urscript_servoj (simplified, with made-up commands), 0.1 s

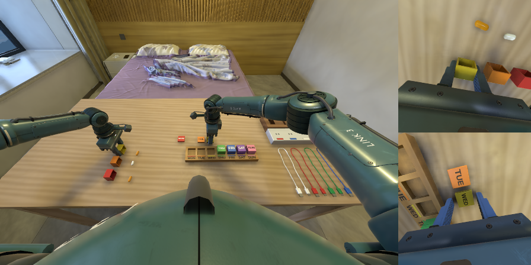R joints 81 9 -109 60 -86 68 -40, 544 -56 24, 0 1 -100, 100 1 0, 50. L joints 80 58 -107 85 86 -64 118, 472 378 19, 0 1 -100, -100 0 0, 35. Torso joints 383. Base. Head 0 48. Camera 108 0 549, 67 0 -74, 0 -100 0
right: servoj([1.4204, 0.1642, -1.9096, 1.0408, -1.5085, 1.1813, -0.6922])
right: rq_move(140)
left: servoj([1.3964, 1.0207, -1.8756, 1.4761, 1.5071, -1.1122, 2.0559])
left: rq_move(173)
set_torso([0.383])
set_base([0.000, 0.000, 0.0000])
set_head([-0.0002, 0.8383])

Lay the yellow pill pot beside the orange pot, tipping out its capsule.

right: servoj([1.4910, 0.2171, -1.8928, 1.1543, -1.4959, 1.2259, -0.6448])
right: rq_move(138)
left: servoj([1.3942, 1.0240, -1.8716, 1.4738, 1.5160, -1.1079, 2.0460])
left: rq_move(255)
